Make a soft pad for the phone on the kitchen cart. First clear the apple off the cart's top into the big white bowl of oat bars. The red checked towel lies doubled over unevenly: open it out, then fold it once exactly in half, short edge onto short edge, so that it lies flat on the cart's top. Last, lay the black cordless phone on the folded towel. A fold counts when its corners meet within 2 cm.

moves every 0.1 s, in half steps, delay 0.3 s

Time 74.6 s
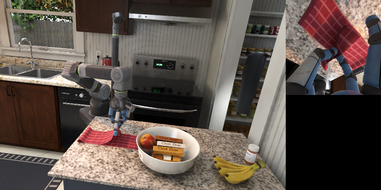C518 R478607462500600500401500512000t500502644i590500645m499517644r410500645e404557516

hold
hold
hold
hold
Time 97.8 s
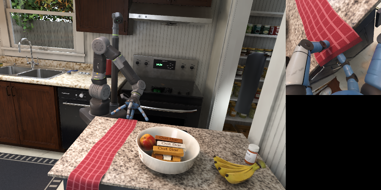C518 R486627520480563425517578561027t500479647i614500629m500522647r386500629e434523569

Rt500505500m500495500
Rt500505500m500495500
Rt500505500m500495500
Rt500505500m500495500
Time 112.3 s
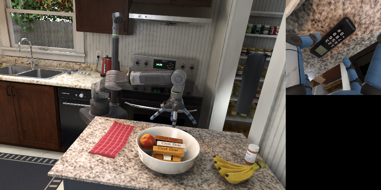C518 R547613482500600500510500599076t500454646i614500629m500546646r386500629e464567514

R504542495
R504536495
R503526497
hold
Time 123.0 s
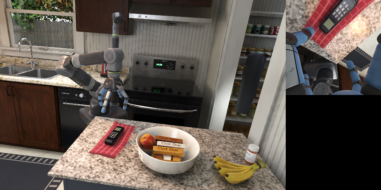C518 R465586483500600499403500526110t500437647i614500629m500563647r386500629e391550531

R498494506
hold
hold
hold
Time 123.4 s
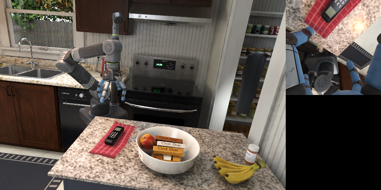C518 R463580488500600499403500526110t500437647i614500629m500563647r386500629e390548534

hold
hold
hold
hold
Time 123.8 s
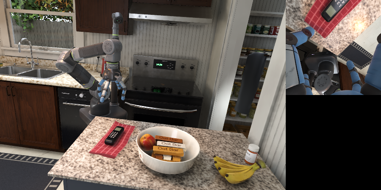C518 R463580488500600500403500526110t500437647i614500629m500563647r386500629e390548534

hold
hold
hold
hold
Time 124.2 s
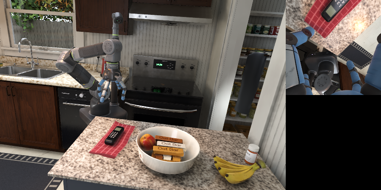C518 R463580488500600500403500526110t500437647i614500629m500563647r386500629e390548534

done
